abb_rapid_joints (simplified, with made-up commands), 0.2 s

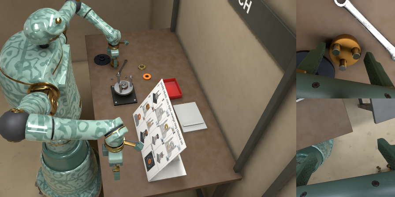R joints 12 129 -17 115 147 -82 34, 330 -465 319, 0 0 -100, 0 -100 0, 110. L joints 80 82 -110 107 95 -68 54, 336 454 29, 0 0 -100, 10 -99 0, 71. Torso joints 393. Base. Camera 347 -1014 1290, 10 66 -74, 99 -10 5
T_ROB_R: MoveAbsJ [11.7,129.0,-16.5,115.0,147.2,-81.6,33.5], v10, fine, tool0;
T_ROB_R: g_MoveTo 110.0;
T_ROB_L: MoveAbsJ [79.7,82.4,-109.7,107.3,95.3,-68.0,53.7], v10, fine, tool0;
T_ROB_L: g_MoveTo 70.6;
Set_torso [392.8];
Set_base [0.0,0.0,0.0];

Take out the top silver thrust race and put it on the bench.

T_ROB_L: MoveAbsJ [82.7,84.9,-106.9,111.9,98.8,-75.4,57.1], v200, fine, tool0;
T_ROB_L: g_MoveTo 73.6;
Set_base [0.0,-0.1,0.0];
